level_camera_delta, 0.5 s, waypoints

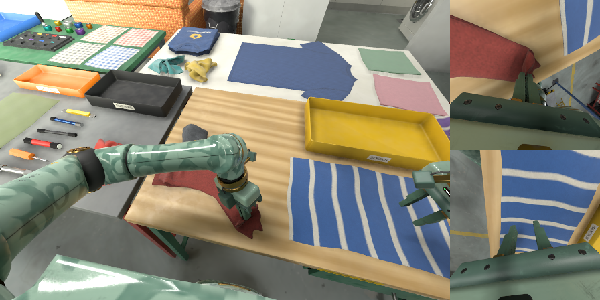R 421 423 156, 0 100 0, -14 0 99, 33. L 53 508 183, 26 93 -27, 64 -37 -67, 3. Base. Head 10 52. Camera 1404, 0 79 62, 100 0 0

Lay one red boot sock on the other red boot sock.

R500500500500500500500 L484508514481491479497 B500500500
